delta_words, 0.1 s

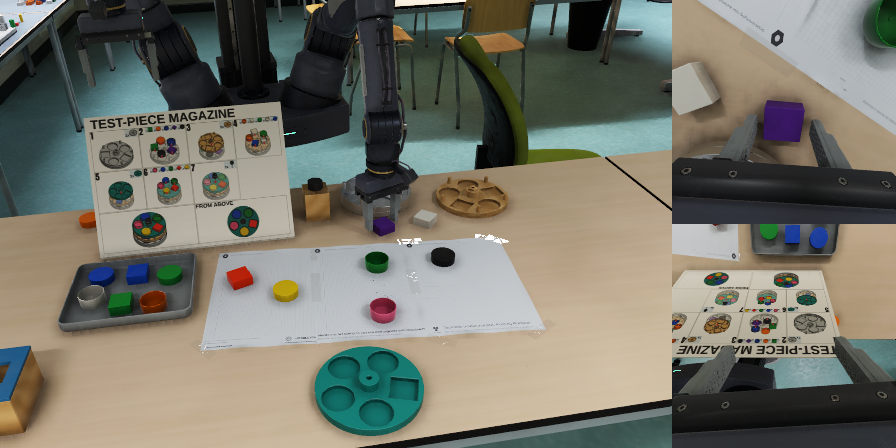R -429 355 1132, 0 100 0, -97 0 -24, 110. L 80 696 1121, 0 100 0, -86 0 -51, 58. Base. Camera 722, -2 53 85, 100 3 0

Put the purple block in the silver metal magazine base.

R right 0 tipaway 0 L down 2 tipaway 0 close 3
